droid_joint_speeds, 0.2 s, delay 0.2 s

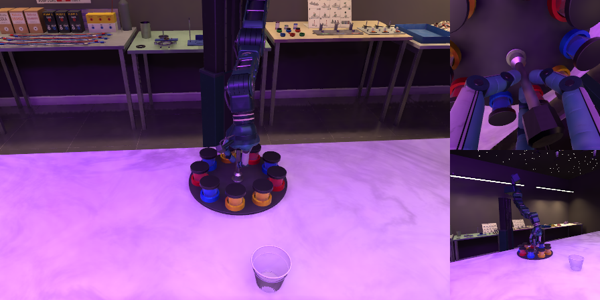R joints 53 55 31 10 -65 153, 418 -444 86, -26 13 -96, -85 45 29, 15, tips 0 -16 152, 13 8 152, -14 8 153. Torso joints 814. Base. Camera 1013 -1057 671, -62 57 -54, 68 73 0

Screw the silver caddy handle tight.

[0.01, -0.08, 0.16, 0.36, -0.80, -1.95, 0.86, 0.000, 0.000, 0.000, 0.000, 0.001, 0.006, 0.000, 0.000, 0.000, 0.000, 0.000, 0.000, 0.00]
